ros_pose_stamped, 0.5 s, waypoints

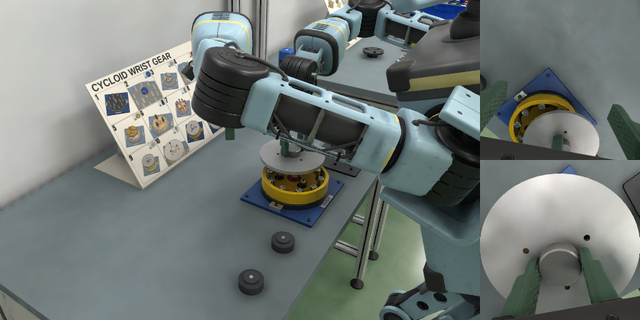R 416 -12 109, 0 0 -100, -41 -91 0, 41. L 522 123 217, 0 0 -100, 61 -79 0, 110. Base. Camera 12 855 688, 46 -70 -54, -84 -54 0
right_pose: {position: {x: 0.4159, y: -0.0125, z: 0.1089}, orientation: {x: 0.978, y: -0.207, z: 0.000, w: 0.000}}
right_gripper: {position: 0.0412}
left_pose: {position: {x: 0.5221, y: 0.1227, z: 0.2171}, orientation: {x: 0.946, y: 0.324, z: 0.001, w: 0.001}}
left_gripper: {position: 0.1095}
base: {forward: 0.0000, left: 0.0000, turn_left: 0.000}

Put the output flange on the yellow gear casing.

right_pose: {position: {x: 0.3897, y: 0.0197, z: 0.0951}, orientation: {x: 0.967, y: -0.253, z: 0.000, w: 0.000}}
right_gripper: {position: 0.0312}
left_pose: {position: {x: 0.5220, y: 0.1227, z: 0.2170}, orientation: {x: 0.946, y: 0.324, z: 0.001, w: 0.001}}
base: {forward: -0.0001, left: 0.0000, turn_left: 0.000}
